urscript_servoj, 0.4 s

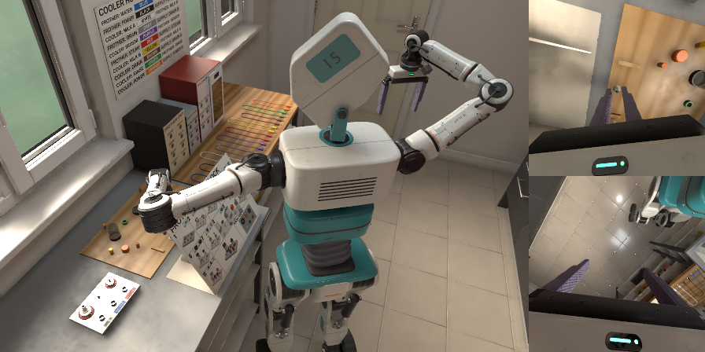R joints -4 124 34 108 -49 102 -146, 330 -345 417, 0 0 -100, 0 100 0, 128. L joints 85 119 -109 118 81 -68 -9, 195 537 53, 0 0 -100, 18 98 0, 24. Torso joints 395. Base. Camera -815 407 1156, 74 -16 -65, -19 -98 3
servoj([-0.0753, 2.1561, 0.5885, 1.8763, -0.8491, 1.7870, -2.5518]) # right
rq_move(0) # right
servoj([1.4820, 2.0721, -1.9000, 2.0664, 1.4060, -1.1952, -0.1587]) # left
rq_move(208) # left
set_torso([0.395])
set_base([0.000, 0.000, 0.0000])

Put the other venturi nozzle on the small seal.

servoj([1.4692, 2.0398, -1.9572, 2.0412, 1.3823, -1.1279, -0.1424]) # left
